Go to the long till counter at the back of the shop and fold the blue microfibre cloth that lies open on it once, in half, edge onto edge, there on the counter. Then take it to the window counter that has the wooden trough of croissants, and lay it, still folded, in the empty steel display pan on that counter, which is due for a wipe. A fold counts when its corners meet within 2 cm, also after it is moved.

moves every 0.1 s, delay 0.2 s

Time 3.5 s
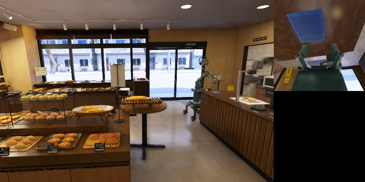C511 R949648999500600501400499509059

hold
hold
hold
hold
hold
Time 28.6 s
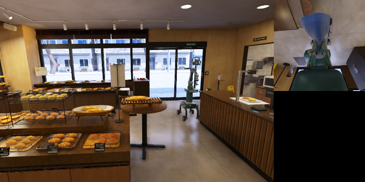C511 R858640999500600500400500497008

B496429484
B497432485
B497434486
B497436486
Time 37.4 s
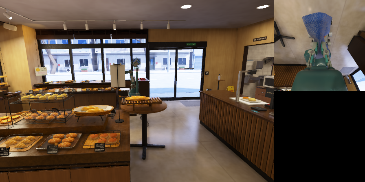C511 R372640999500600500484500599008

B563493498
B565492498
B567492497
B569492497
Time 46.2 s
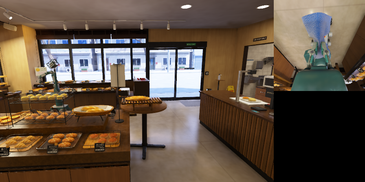C511 R000640999500600500493500600008

B568478500
B567478500
B566478500
B565479499
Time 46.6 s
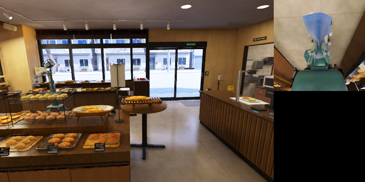C511 R000640999500600500494500600008

B564479499
B561480500
B560480500
B558481500
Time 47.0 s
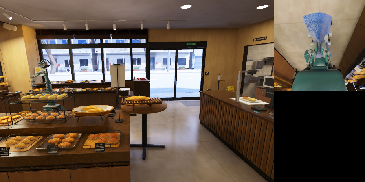C511 R000640999500600500494500600008

B556481500
B554482499
B552483499
B549484500
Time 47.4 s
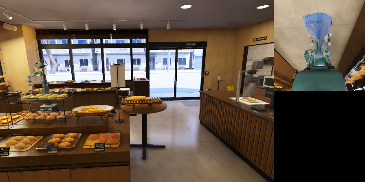C511 R000640999500600500494500600008

B547484500
B544485500
B542486500
B539487500
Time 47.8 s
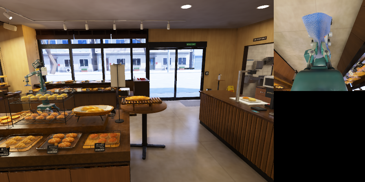C511 R000640999500600500494500600008

B536488500
B533489499
B530490499
B527491500
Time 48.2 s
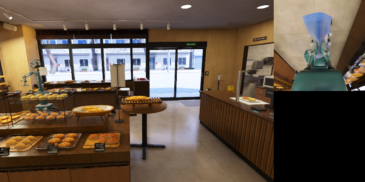C511 R000640999500600500494500600008

B523493500
B520494500
B518494500
B514495500
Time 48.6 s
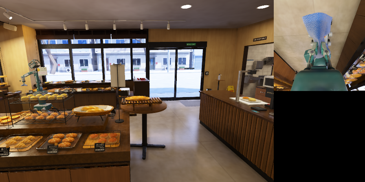C511 R000640999500600500494500600008

B511496500
B508498500
B504499500
hold
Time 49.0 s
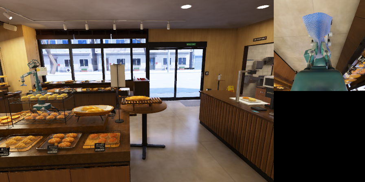C511 R000640999500600500494500600008

hold
hold
B501500500
B503498500
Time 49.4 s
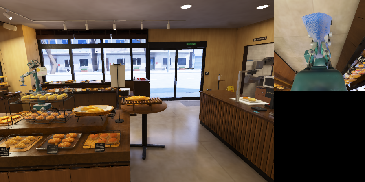C511 R000640999500600500494500600008

B508496500
B514492500
B521488501
B527485501
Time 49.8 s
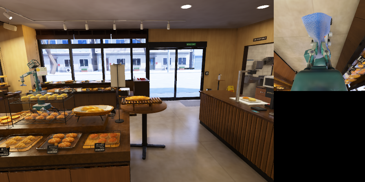C511 R000640999500600500494500600008

B533482501
B537480501
B542478501
B546475501
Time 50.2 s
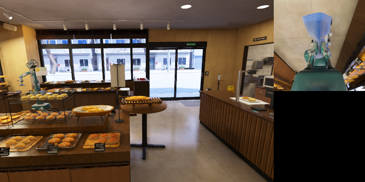C511 R000640999500600500494500600008

B550473501
B553471501
B557469502
B559468502
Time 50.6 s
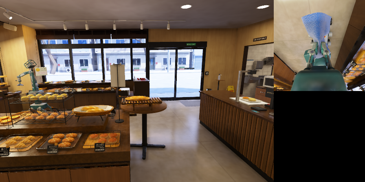C511 R000640999500600500493500600008

B561467501
B563466501
B564465502
B563465502
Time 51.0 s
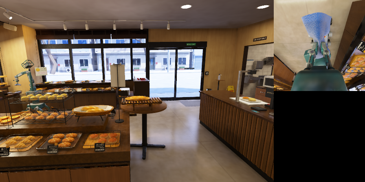C511 R000640999500600500493500600008

B563466502
B561467501
B560468501
B557469501
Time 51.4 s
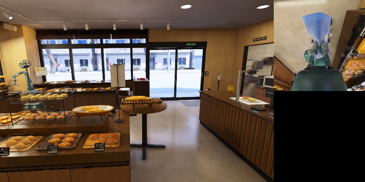C511 R000640999500600500492500600008

B554470502
B551472502
B547474501
B542477501
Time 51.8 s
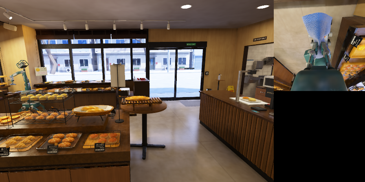C511 R000640999500600500492500600008

B538480501
B532483501
B527485500
B521488500
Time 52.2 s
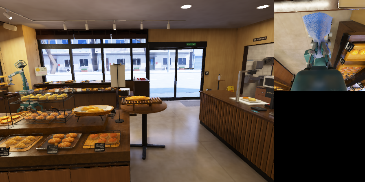C511 R000640999500600500492500600008

B515491501
B509495501
hold
hold
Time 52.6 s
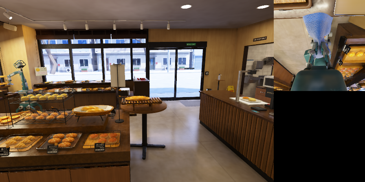C511 R000640999500600500491500600008

hold
hold
hold
R500499503500501500500
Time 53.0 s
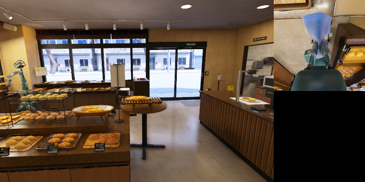C511 R000640999500600500491500600008

R493499517500508500500
R486500531500514500500
R483502537500517500500
R483504537500517500500
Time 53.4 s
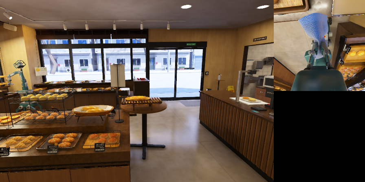C511 R000640999500600500499500600008

R484506537500517500500
R484507536500517500500
R485509534500517501500
R485511532500516501500
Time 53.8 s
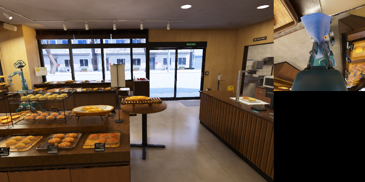C511 R000643999501600500525500597008

R486513531500516500500
R487515530500516500500
R487516529501516500500
R487518528501515500500
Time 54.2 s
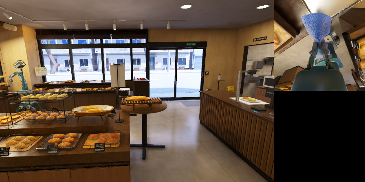C511 R000650999500600499550501587008

R489520525500515501500
R490520523500515501500
R490521522500515500500
R491523521500514500500
